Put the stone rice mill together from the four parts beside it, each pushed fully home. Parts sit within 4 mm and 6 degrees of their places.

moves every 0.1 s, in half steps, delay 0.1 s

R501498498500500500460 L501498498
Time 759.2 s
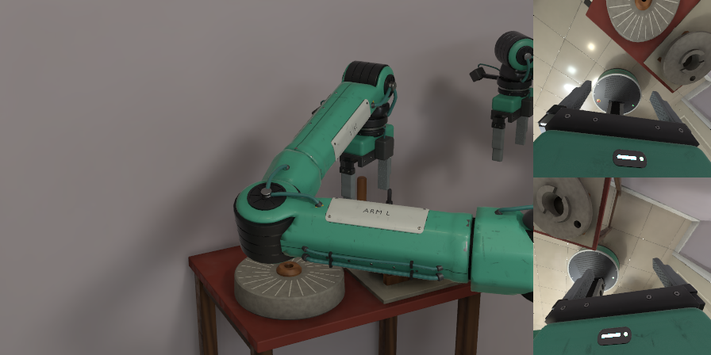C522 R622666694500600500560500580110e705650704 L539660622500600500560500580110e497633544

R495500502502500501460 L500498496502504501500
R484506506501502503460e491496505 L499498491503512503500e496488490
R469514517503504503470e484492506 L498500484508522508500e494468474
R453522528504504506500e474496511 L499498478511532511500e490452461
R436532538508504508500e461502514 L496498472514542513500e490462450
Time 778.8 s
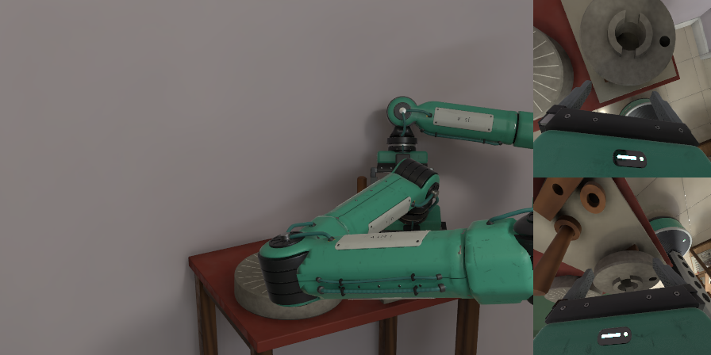C522 R568704708496591458600500491110e660663709 L563705654503590543600500492110e505660557

R501494498 L501496498499462482500
L501498498497438471500
L501500498497418462500
L501500498496406457500e521558496
L501498498497402455500
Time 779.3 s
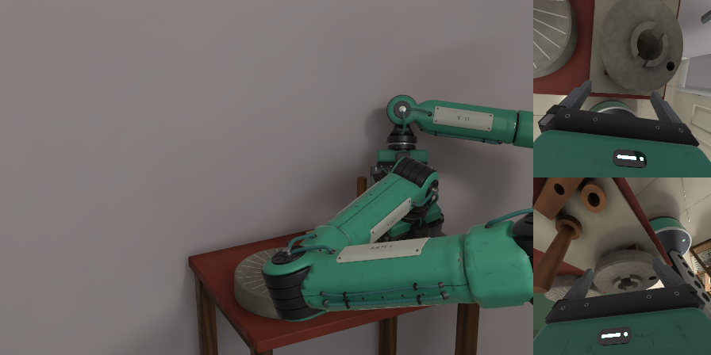C522 R568704708496591458600500491110e660662709 L563704654503591542587477543110e507666556

L501498498498402454500
L501500498498400454500
L501498498498400454500e533560499
L501498498498400454500e537562500
L499498497496400453500e540560502
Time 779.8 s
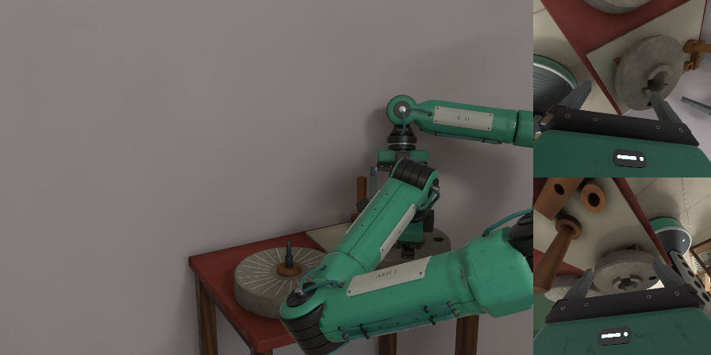C522 R568704708496591458600500491110e660662709 L563704654504590543504457590110e514681555

L499498497495402455500e542556503
L501498498497402455500e547554502
L501498498497402455500e546550504
L501498498496406457500e527528503
L501500498497416462500e510510502
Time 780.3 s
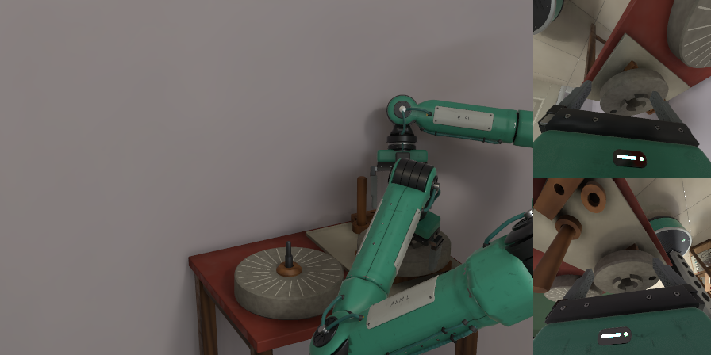C522 R568704708496591458600500491110e660662709 L563704654504591542417479552110e526696556

L501498498499434471500e500500500
L502498496499450478500e506506500
L501498498499470487500e508506501
L501498498
hold
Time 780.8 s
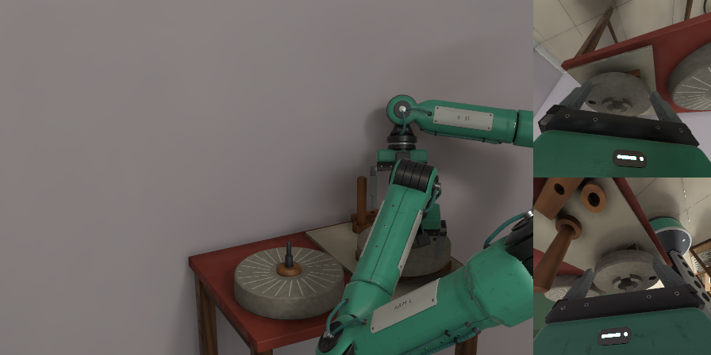C522 R568704708496591458600500491110e660662709 L563704654503591542400500508110e528698556

hold
R500512494 L500512500
R499526491 L499528502
R501538487 L500540506
R502542486 L500540511
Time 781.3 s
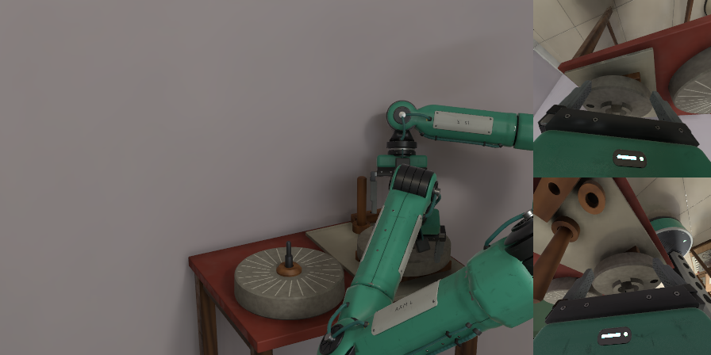C522 R568708707496591458600501491110e660663709 L563708655503591542400499508110e528699555

R500536478 L500532515
R498524473 L500520520
R498514469 L501504522
R500508465 L501494522
R498500458 L500482526
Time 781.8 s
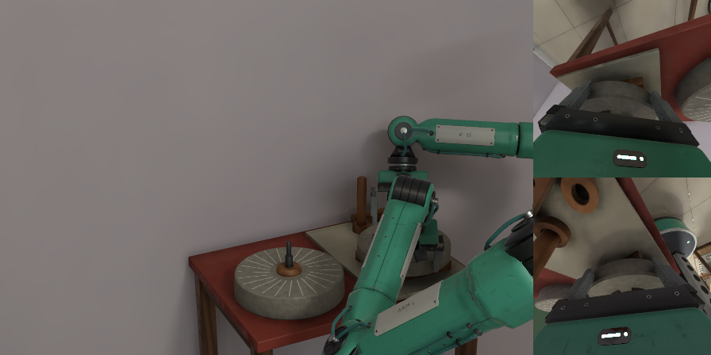C522 R568715704495591460599501490110e661667708 L563715658504591540400500510110e530701556

R497492451 L498472530
R495482450 L500464530
R495474450 L502456531
R495472450 L503462529
R494480452 L503470529
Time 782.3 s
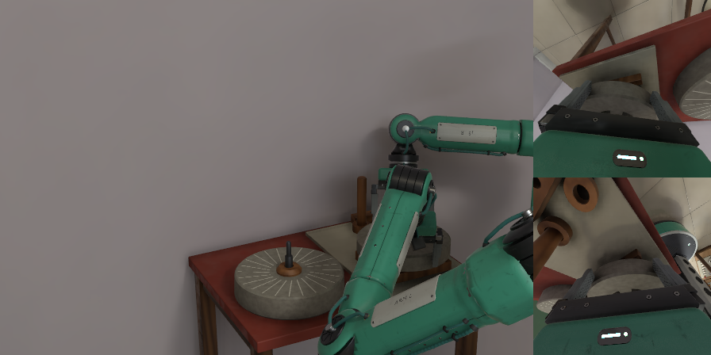C522 R568713704495593464599501488110e662665708 L563711658504593535401500511110e529698559

R494486452 L502478531
hold
hold
hold
R493478449 L501472529
R491464449484496502500 L495462526518498499500
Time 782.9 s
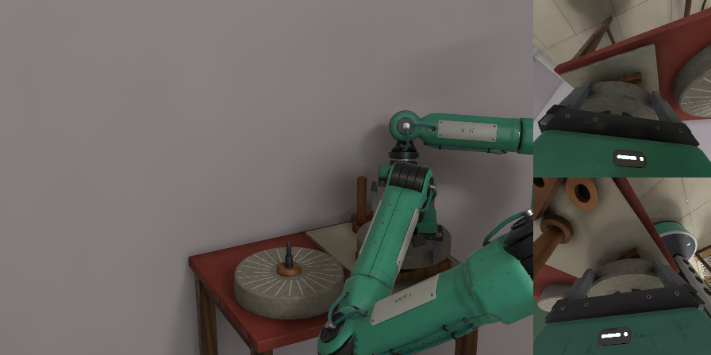C522 R568711704495593465599500488110e663665708 L563710658504594535401500511110e529697560

R482454445484502502500 L480452522518504499500e493492501
R472450438484508502500 L462448519518510499500
R461452434486516503500 L446448514518516499500
R454456429485522505500 L435450514518522499500
R451458425485524505500 L431452514516526498500
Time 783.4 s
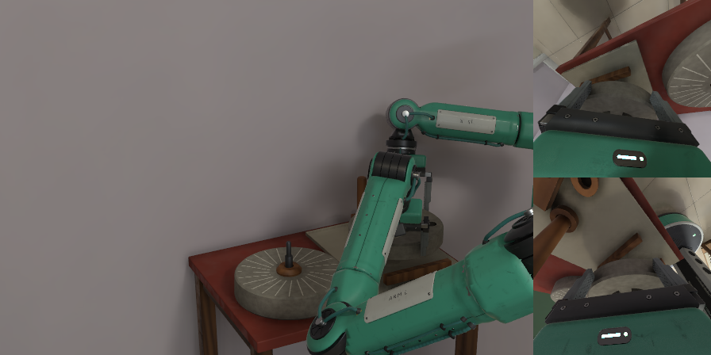C522 R564703701492593465598500478110e660662709 L554703656508593535402501521110e524693558

R449458424487524505500 L435450516517526496500
R446458423486524507500 L439450516517526496500
R444458422488524508500 L444452515517526496500e482476497
R443458424487524510500 L450454516517526496500e487478501
R441460423487524510500 L454456517516526494500e487476505
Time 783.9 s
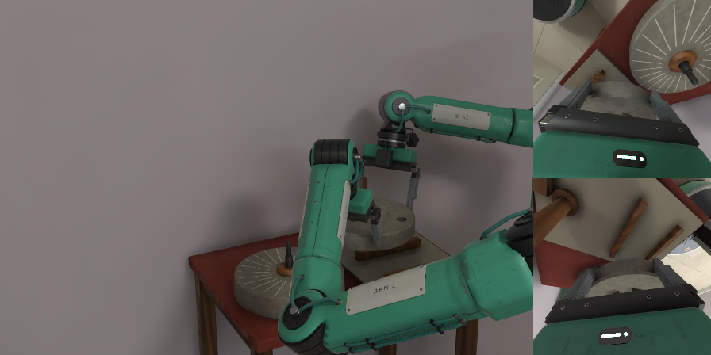C522 R554695693483593469587500451110e655661709 L532695653518593531412501548110e513683552

R437466423487526510500 L453460519516528494500e489474511
R435472423489526511500 L457470521514528493500
R434476425490526513500 L462478523514528493500
R432478426490526513500 L466484525514528493500
R430480425489528515500 L467486523514530493500
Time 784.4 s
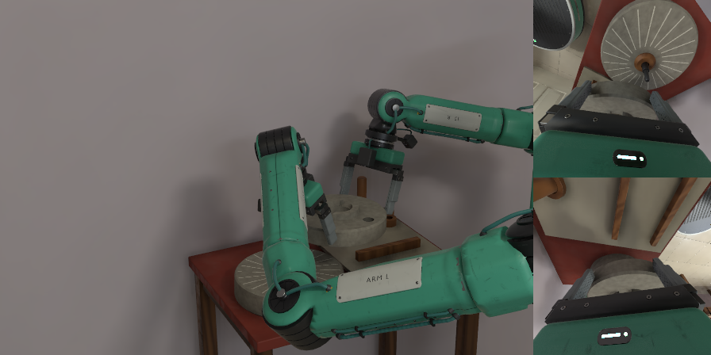C522 R544691684475594475571500430110e647661708 L512690651526593525428501570110e508674551

R430480425489528515500 L469486522513530490500
R429478427491528516500 L474486521513530490500
R428476429491528516500 L474486520511530489500
R427476432491528516500 L477488519510530491500
R431480438493526517500 L484492517510526491500
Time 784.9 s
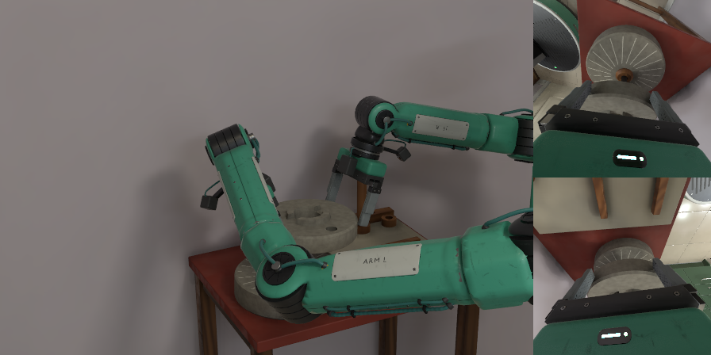C522 R532691672469594483549500413110e637662705 L492690650532593517450501587110e505664555

R440496451493520517500 L501506518509520489500
R451512462494512515500 L516522518509514489500
R463526474494506515500 L533534520
R467528480 L542536520
R471522481 L548530520
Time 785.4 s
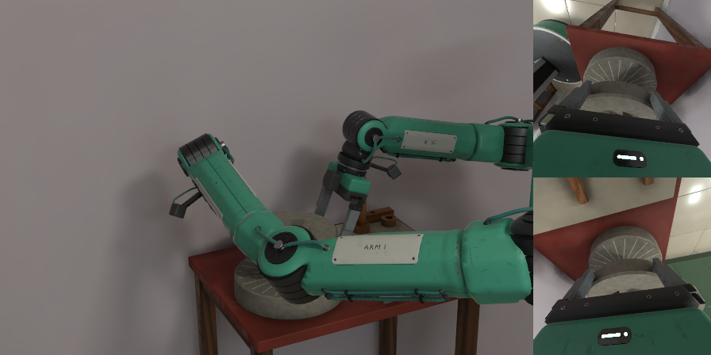C522 R525697666467594488536500407110e630665701 L482697649535593513463501593110e507660560

R470510483 L547518522
R471498481 L545508521
R471490481 L545500523
hold
hold
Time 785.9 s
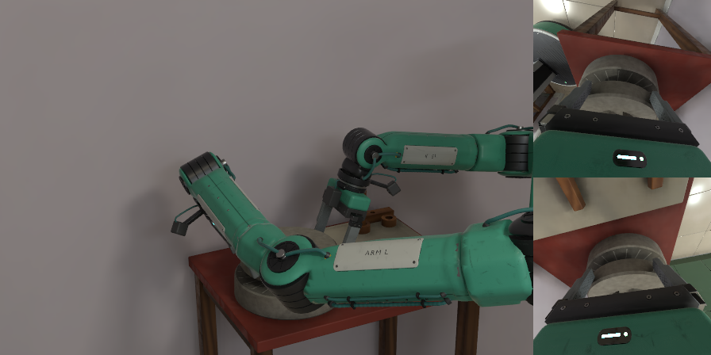C522 R525705666467593487536500407110e631669700 L482705649534593513463501593110e507663559

hold
R470478479496504516500 L545486521509506489500
R470480479496506516500 L545488523509508489500
R472482479493506517500 L545490523507508488500
R472484479493506517500 L545492523507508488500
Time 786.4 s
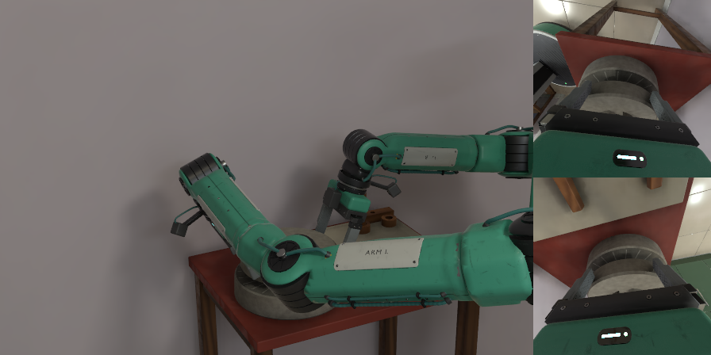C522 R525706666467594488535501406110e631669700 L482706649534593513464501593110e508663560

R472486479 L545496523
R471490481496504516500 L545500521509506489500
R471494481496504516500 L545502521
R471494481 L545502521
R470494483 L545500521
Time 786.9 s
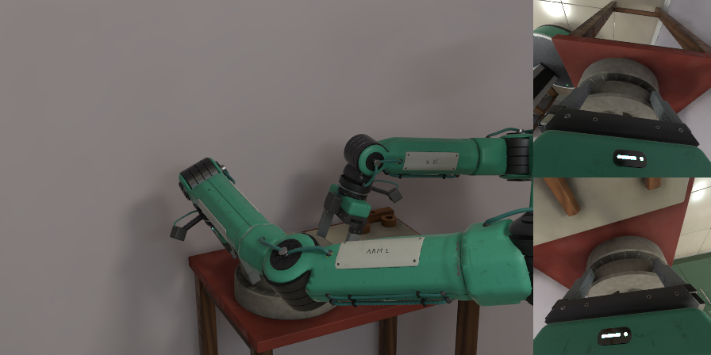C522 R525709665466593489533501406110e631671700 L482709650535593512466501594110e509663561

R468492482 L546500519
R468492482 L546500519
R468494482 L545502521
L545504521
R468496482
